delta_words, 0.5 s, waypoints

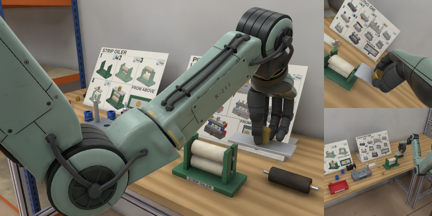R 222 263 570, 1 100 0, 60 -1 80, 22, tips 20 36 148, 29 77 150, 5 76 150, -17 70 145. Base. Camera 428, 0 33 94, 100 1 0

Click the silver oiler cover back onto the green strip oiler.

R left 84 up 15 away 65 tipaway 0 close 15t506540482i498472489m501486494
